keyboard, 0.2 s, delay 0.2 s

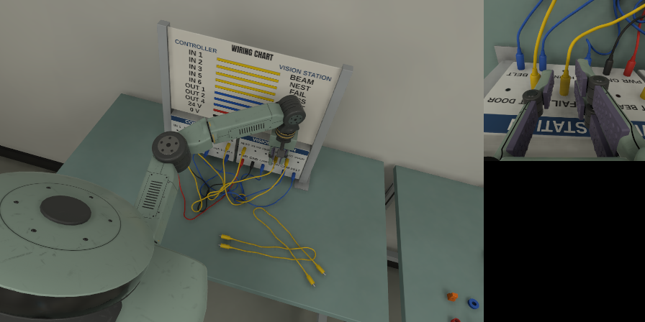R 226 887 801, 3 99 12, -98 0 19, 24. Base. Camera 1041, 9 75 66, 99 -12 0

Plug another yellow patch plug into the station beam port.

> d10 f5 s37 q20
